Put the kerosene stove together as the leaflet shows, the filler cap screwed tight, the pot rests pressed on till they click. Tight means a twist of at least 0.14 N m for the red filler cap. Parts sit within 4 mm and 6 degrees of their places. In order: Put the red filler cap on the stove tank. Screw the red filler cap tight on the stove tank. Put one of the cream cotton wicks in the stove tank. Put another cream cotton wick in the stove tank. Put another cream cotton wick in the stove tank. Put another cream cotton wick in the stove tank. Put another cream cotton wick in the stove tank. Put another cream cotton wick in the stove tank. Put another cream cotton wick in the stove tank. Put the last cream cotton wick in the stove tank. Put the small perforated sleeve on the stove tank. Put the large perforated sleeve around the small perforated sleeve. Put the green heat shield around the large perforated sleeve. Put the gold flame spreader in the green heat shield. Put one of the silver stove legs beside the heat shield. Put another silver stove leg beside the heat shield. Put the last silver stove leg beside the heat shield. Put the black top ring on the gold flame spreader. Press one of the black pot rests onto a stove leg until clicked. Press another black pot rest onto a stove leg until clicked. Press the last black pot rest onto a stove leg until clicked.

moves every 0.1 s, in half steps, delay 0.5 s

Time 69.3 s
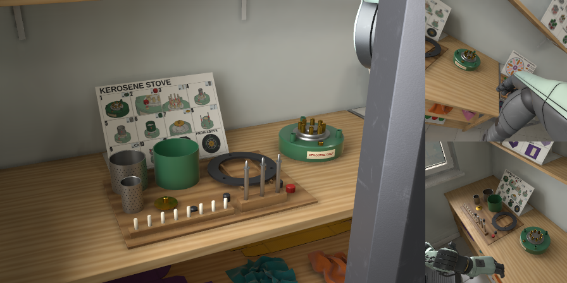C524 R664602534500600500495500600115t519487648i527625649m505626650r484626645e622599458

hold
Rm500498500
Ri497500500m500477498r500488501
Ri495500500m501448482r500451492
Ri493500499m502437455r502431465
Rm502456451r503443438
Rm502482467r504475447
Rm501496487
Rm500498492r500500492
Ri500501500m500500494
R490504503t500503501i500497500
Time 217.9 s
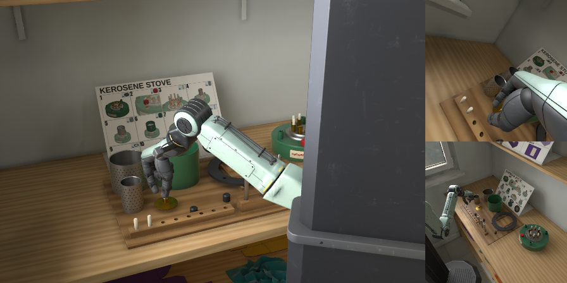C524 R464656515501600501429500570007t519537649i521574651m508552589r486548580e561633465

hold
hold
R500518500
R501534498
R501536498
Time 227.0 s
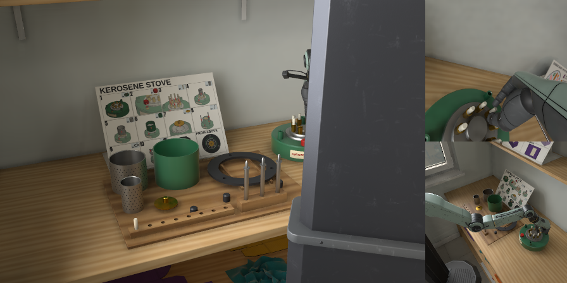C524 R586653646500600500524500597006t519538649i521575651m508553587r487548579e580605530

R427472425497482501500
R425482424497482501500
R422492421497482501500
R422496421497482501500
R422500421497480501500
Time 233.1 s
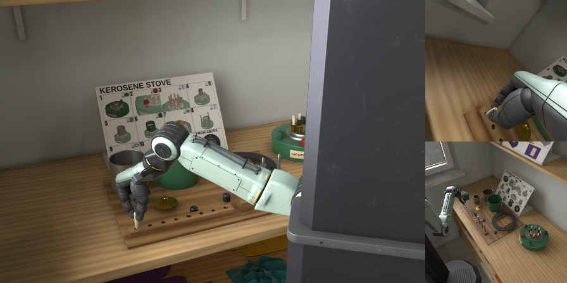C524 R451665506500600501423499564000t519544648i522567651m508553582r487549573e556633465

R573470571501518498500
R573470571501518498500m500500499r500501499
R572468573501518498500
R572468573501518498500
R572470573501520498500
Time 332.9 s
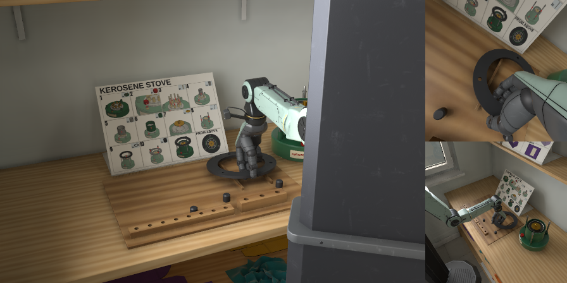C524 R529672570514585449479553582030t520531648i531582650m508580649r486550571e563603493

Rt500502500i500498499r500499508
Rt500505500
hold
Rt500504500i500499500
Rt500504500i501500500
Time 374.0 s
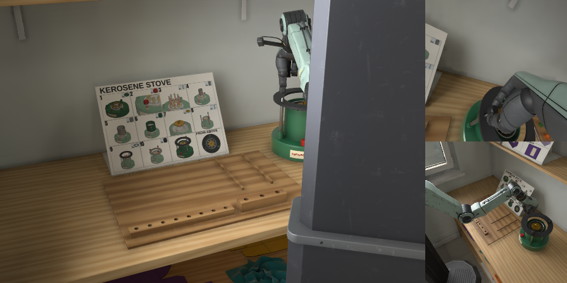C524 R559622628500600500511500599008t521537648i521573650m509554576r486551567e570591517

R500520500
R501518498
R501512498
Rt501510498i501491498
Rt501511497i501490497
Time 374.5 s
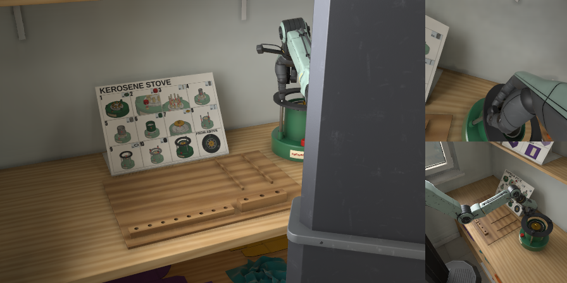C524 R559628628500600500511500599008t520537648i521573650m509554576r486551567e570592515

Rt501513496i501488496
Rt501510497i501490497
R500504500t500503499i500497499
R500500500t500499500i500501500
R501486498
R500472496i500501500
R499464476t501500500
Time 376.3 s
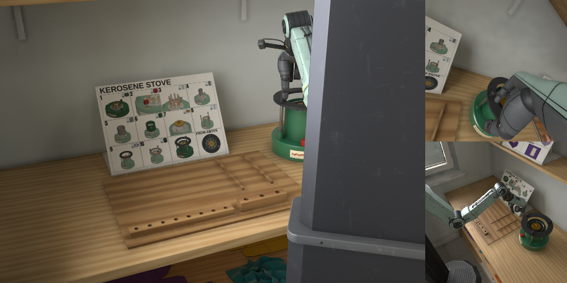C524 R558618607500600501511499599031t520521648i520590650m508552586r486549576e571600501

hold
hold
hold
hold
hold
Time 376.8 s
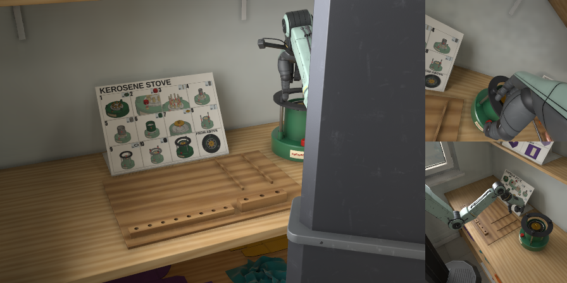C524 R558618605500600500511500599038t520517649i520596650m508553589r486549580e571601499

hold
hold
hold
hold
hold
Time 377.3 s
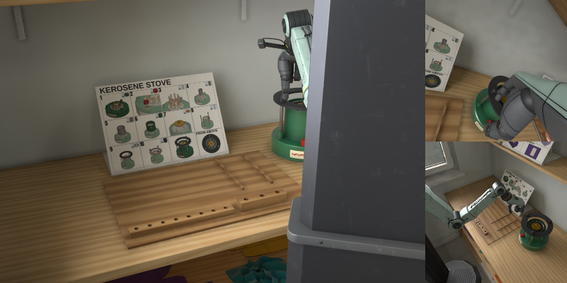C524 R558618605500600500511500599038t520517649i520596650m508553589r486549580e571601499

hold
hold
hold
hold
hold
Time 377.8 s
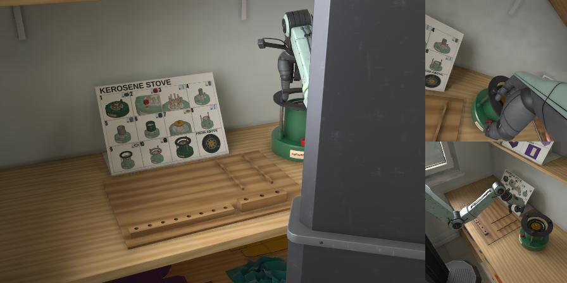C524 R558618605500600500511500599038t520517649i520596650m508553589r486549580e571601499

done
